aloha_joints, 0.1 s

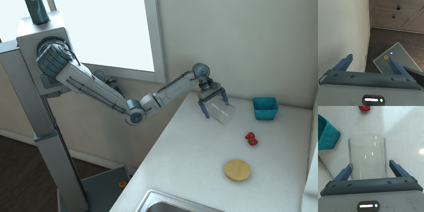R joints 35 3 77 -16 -98 76, 712 -332 960, 23 -32 -92, -97 -18 -17, 110. L joints -32 3 125 18 -72 138, 308 199 811, 35 -26 -90, -67 -74 -5, 110. Torso joints 857. Camera 171 -1330 1798, 20 79 -57, 94 -33 -12
[-0.550, 0.057, 2.183, 0.309, -1.263, 2.401, 1.00, 0.616, 0.051, 1.347, -0.283, -1.709, 1.321, 1.00, 0.857]

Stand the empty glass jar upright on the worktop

[-0.550, 0.056, 2.183, 0.308, -1.264, 2.400, 1.00, 0.637, 0.112, 1.332, -0.061, -1.754, 1.334, 1.00, 0.857]
